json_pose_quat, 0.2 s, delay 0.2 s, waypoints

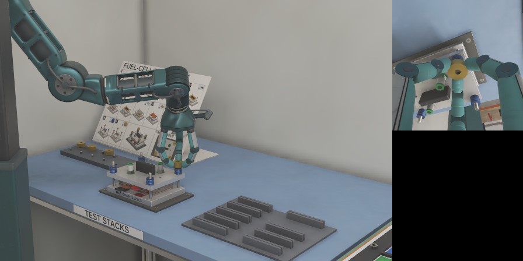R 161 -454 91, 0 0 -100, -100 3 0, 23, tips 0 -19 151, 18 10 151, -17 10 151. Base. Camera -1459 -525 641, 96 1 -27, 1 -100 0
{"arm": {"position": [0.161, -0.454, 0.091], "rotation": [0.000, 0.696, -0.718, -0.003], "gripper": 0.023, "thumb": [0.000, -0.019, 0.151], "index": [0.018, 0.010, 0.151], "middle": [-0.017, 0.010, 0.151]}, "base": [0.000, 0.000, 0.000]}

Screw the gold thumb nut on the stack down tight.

{"arm": {"position": [0.161, -0.453, 0.091], "rotation": [0.000, 0.321, -0.947, -0.001], "gripper": 0.009, "thumb": [0.000, -0.013, 0.149], "index": [0.010, 0.006, 0.147], "middle": [-0.009, 0.004, 0.147]}, "base": [0.000, 0.000, -0.001]}
